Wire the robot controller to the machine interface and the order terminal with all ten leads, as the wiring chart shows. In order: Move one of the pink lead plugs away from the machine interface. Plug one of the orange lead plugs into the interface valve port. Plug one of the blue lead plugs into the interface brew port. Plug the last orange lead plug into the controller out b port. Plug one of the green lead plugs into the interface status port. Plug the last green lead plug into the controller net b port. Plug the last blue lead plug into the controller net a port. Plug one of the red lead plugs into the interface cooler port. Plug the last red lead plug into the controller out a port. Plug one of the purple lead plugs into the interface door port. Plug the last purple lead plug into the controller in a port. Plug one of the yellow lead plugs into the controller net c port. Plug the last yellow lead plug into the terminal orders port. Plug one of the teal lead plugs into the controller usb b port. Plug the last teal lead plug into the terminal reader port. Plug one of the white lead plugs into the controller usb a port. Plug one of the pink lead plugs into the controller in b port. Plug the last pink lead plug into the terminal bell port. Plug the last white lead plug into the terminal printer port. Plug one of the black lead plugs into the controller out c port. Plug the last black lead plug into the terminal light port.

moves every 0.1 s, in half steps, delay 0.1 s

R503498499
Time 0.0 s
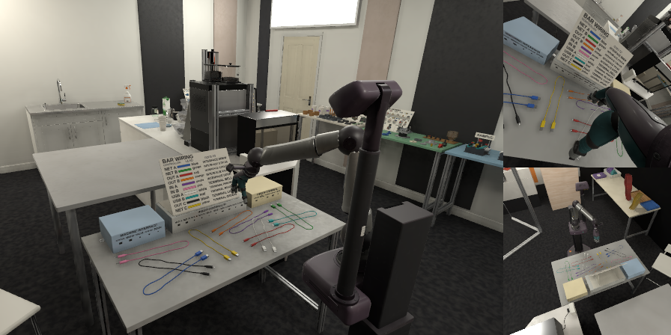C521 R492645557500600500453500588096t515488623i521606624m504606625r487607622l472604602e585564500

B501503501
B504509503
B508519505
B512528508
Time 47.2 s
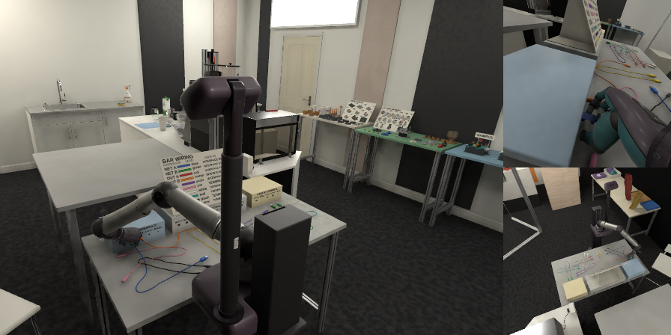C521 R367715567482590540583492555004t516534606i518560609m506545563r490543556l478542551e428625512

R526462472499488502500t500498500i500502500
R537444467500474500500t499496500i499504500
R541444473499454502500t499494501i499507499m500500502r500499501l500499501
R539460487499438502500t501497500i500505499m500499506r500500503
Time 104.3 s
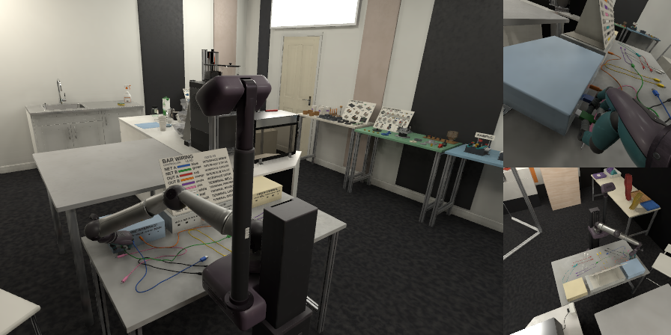C521 R360716557480593531574493567004t519533607i518559608m507545563r490543556l478542551e433635526

Rt500510495i502490495
Rt500512494i502489494
Rt501513493i503487493
R499498502500500500500t501517490i503484490
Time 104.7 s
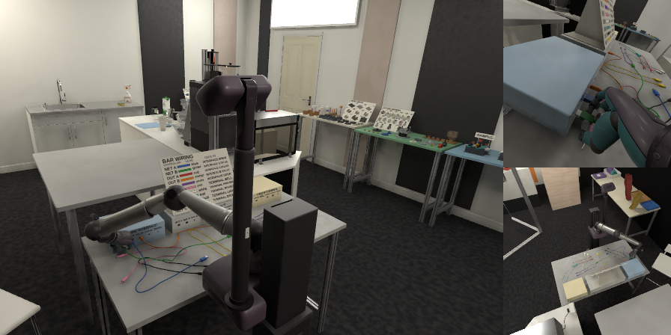C521 R360716557480593531574493567004t518533607i518560608m507545563r490543556l478542551e433635526

R497496503500504500500t502523485i505478484l500500501
R492496503500506500500t502523485i503477483
R489494504500508500500t503524484i504476482
R490494507500508500500
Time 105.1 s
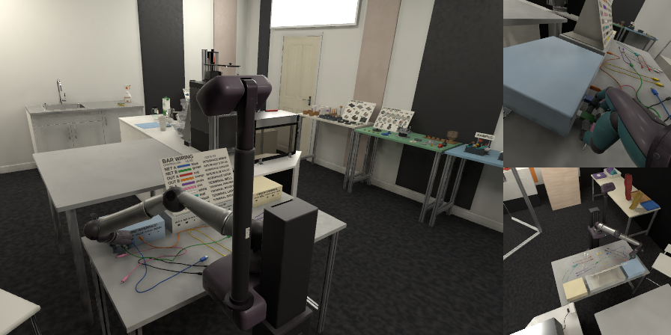C521 R360715557481593532576493565004t517534607i518560608m507545563r490543556l478542551e432637524

R491494509500508500500l501500500
R491494509502508501500
R490494511
R490496513
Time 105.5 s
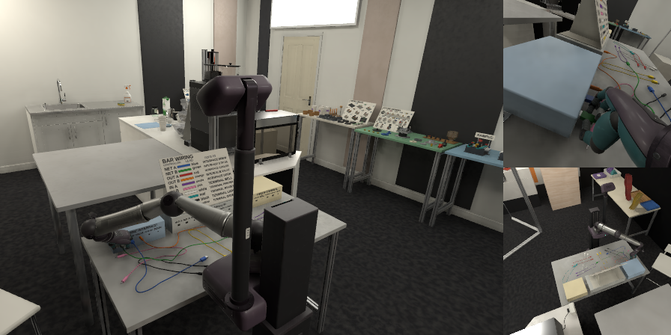C521 R359715558483593533579493561004t517534606i518561609m507545563r490543556l478542551e430640522

hold
R493496510
hold
hold
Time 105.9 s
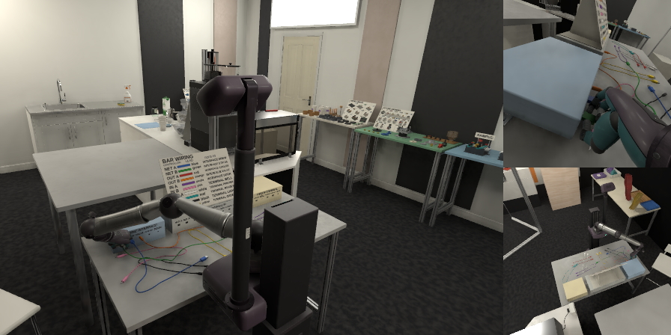C521 R358715559483593533579493561003t516535606i518561609m507545563r490543556l478542551e430641521

hold
hold
R507490494t503518489i504481488
R516482485t501507497i501493497
R528462473500502500500t500499500i500501500
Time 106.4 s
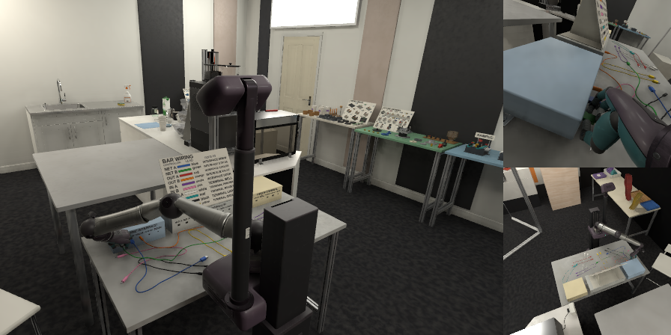C521 R358715559483593533579493561003t517534607i518560609m507545563r490543556l478542551e431639523

R542440467498504499500t499497501i499503500
R569428470499510502500t499495501i499506500
R590436487499518502500t500496500m500499503r500498502l500499502
R610454505501528503500i500503499m500499506r500499503
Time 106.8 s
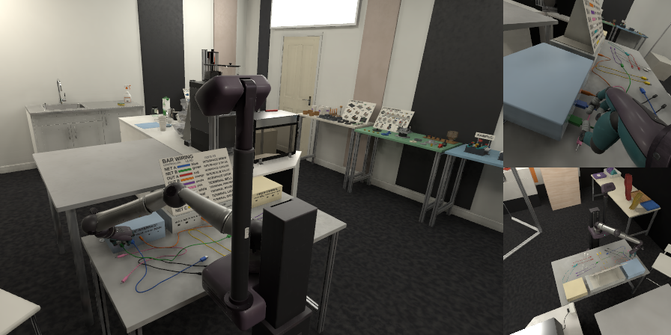C521 R366706554483593534581494558009t516530608i517564609m507545563r490543556l478542551e437625529

R621470519501534503500t501499499i500500499r500498507l501498505
R630484529502538501500m500500506r500500505l500499504
R632492535502538501500m500500506r500499503l500500503
R627498541502540501500r500500502l500500502
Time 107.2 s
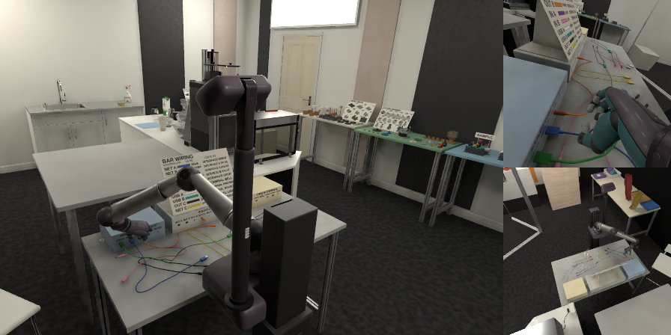C521 R388700558489592538591495541011t517529607i517565608m507544570r490541562l478540556e448615538

R620500545501540503500r500500502
R618502546501540503500r500500502l500500502
R617502543502540501500r500500502l500500501
R618502546502540501500
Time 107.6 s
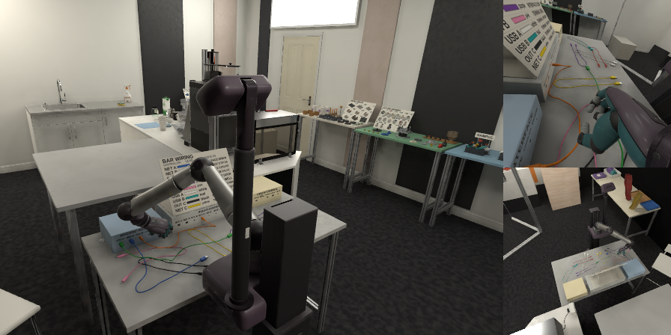C521 R409701566496591541598496518011t517529607i517565608m507544574r490541564l478540558e460609546

R613502550504540502500r500499501l501499501
R615506551504540502500r500499501
R617510552504540502500
R615514551504540502500
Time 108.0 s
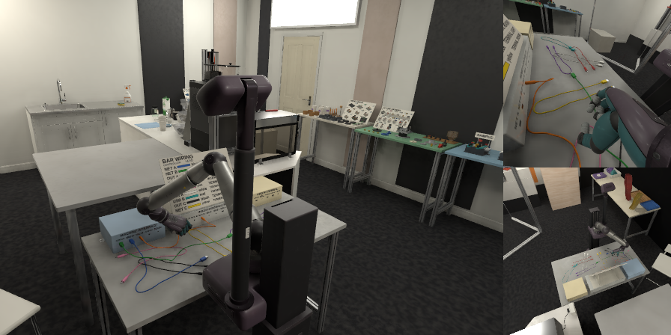C521 R430702575505590543600497493011t517529607i517565608m507544574r490540566l479539559e472606552

R612518554504540502500
R609518555503540499500e563508531
R609518555503542499500
R608524552504542500500
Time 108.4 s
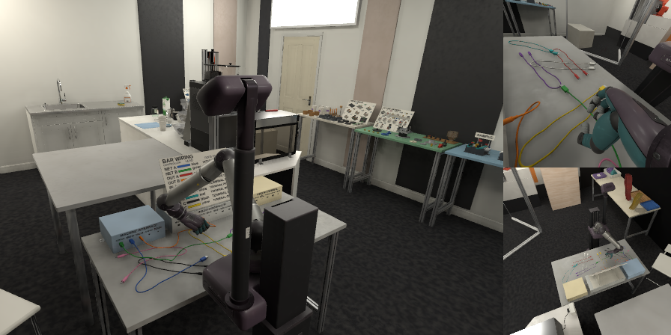C521 R450705585516590542595498469011t517529607i517565608m507544574r490540566l479539559e483606558

R606530547504540500500
R593538541504536500500
R578542532502532501500
R555540523502524501500
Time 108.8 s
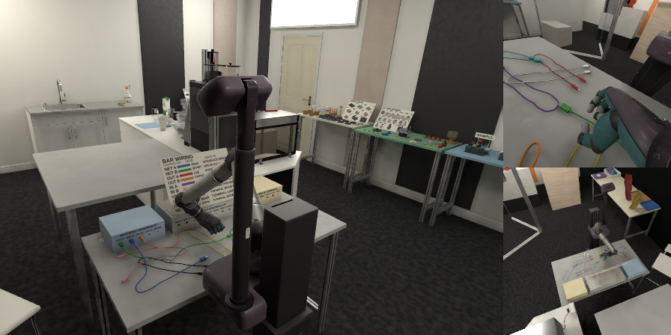C521 R468711594526588539585499447011t517529607i517565608m507544574r490540566l479539559e491609562

R537532515502516501500
R518518508
hold
hold
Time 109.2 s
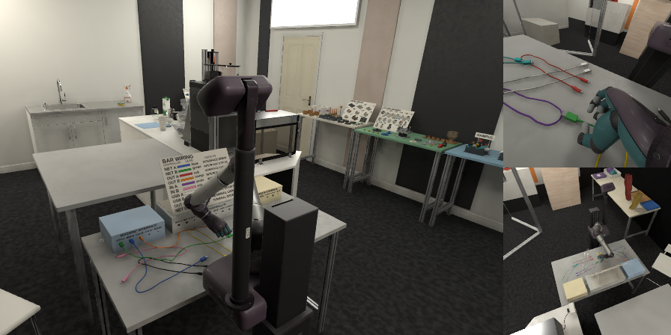C521 R474716597529588537579500439011t517529607i517565608m507544574r490540566l479539559e493612564

hold
hold
hold
R503498499
R504498500
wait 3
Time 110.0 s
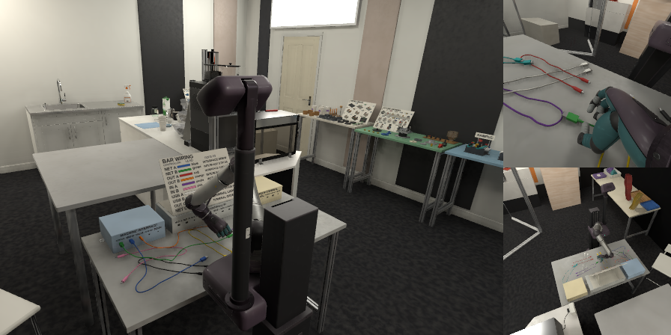C521 R475716597529588537579500439011t517529607i517565608m507544574r490540566l479539559e494612564

R510504507500502500500t500497500i500503500
R522510515500504500500
R535516525500506500500
R539520529500508500500
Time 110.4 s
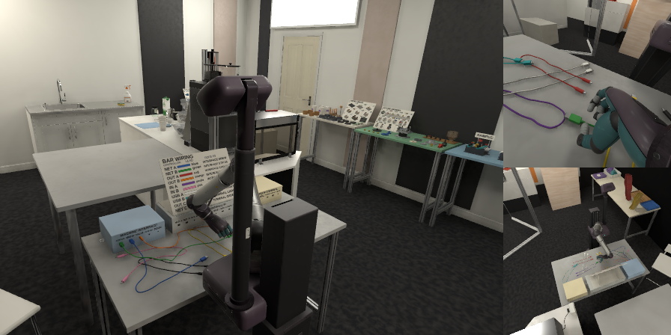C521 R478718599530588536578500437015t517526607i517568608m507544574r490540566l479539559e495614565

R530530525
R516538514
R505536504
R502528501
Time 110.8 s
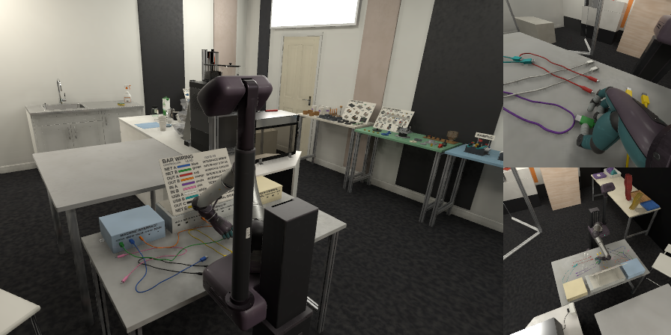C521 R481724603531588535576499435015t517526607i517568608m507544574r490540566l479539559e496618567

R502516501
hold
Rm500500501
hold
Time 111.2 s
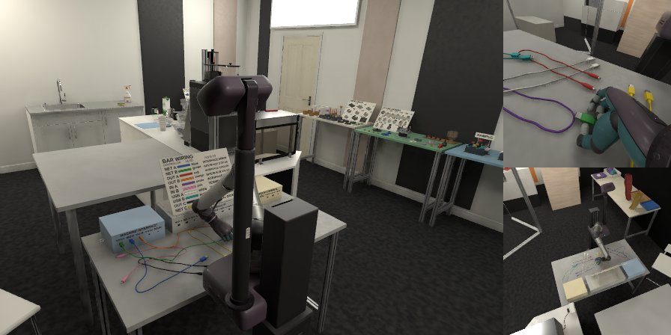C521 R481725603530588536576500435015t517526606i517568608m506543573r490540566l479539559e495620568

Rm499500502
Ri499500500
hold
Rt500505500i500495500
R501500498m500500501
Ri501495500
Ri501495500
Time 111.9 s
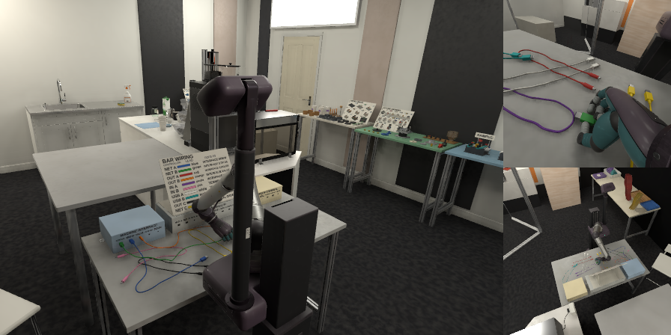C521 R481725603530588536576500435009t518530607i518564608m506543574r490540566l479539559e495620568

Rt500497500i501495500
R503500499t499496500i500495500
Ri500495500
Ri500495500
